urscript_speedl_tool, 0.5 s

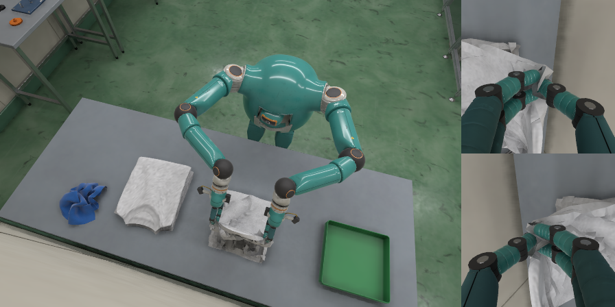R -57 1016 249, -16 82 -55, 23 57 79, 0, tips 0 -10 146, 12 3 147, -12 5 147. L 151 1015 180, -17 82 -55, -23 -57 -79, 0, tips 0 7 146, 12 -6 148, -12 -4 147. Base. Camera 1218, 1 88 47, 100 -1 0

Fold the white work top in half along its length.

speedl(in_tool([0.000, 0.000, 0.000, 0.00, 0.00, 0.00]), a=5) # right
rq_move(255) # right
set_thumb([0.000, 0.000, 0.000]) # right
set_index([0.000, 0.000, 0.000]) # right
set_middle([0.000, 0.000, 0.000]) # right
speedl(in_tool([0.000, 0.000, 0.000, 0.00, 0.00, 0.00]), a=5) # left
rq_move(255) # left
set_thumb([0.000, 0.000, 0.000]) # left
set_index([0.000, 0.000, 0.000]) # left
set_middle([0.000, 0.000, 0.000]) # left
set_base([0.020, -0.002, -0.004])
